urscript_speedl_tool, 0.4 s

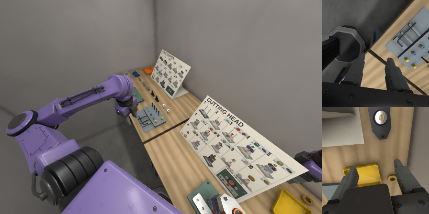R 546 515 104, -1 100 -1, 81 1 59, 74. L -153 451 333, 0 100 0, 49 0 87, 42. Base. Camera 651, 0 73 68, 100 0 0

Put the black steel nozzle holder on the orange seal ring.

speedl(in_tool([0.150, 0.047, 0.089, 0.00, 0.00, 0.00]), a=5) # right
rq_move(53) # right
speedl(in_tool([0.000, 0.000, 0.000, 0.00, 0.00, 0.00]), a=5) # left
rq_move(141) # left
set_base([0.000, 0.000, 0.000])
